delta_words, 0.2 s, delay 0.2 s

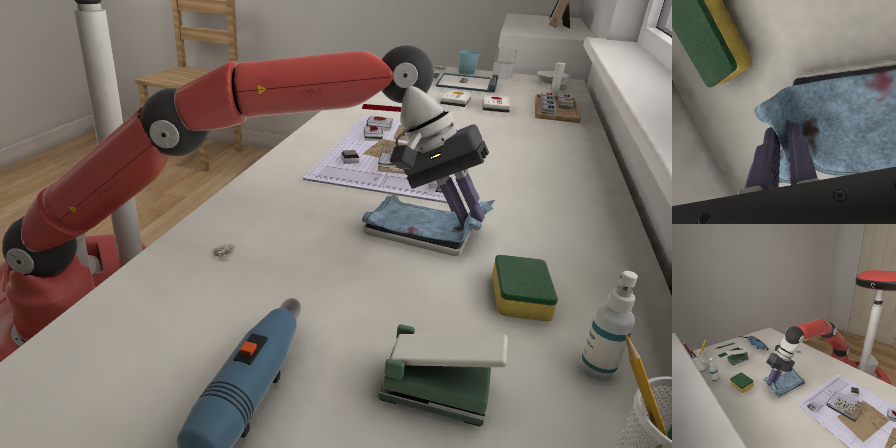R 209 349 691, 48 85 -23, -77 53 36, 10. Camera 1134, 2 47 88, 100 -3 0

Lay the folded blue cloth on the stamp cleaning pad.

R up 1 away 1 tipaway 0 open 19
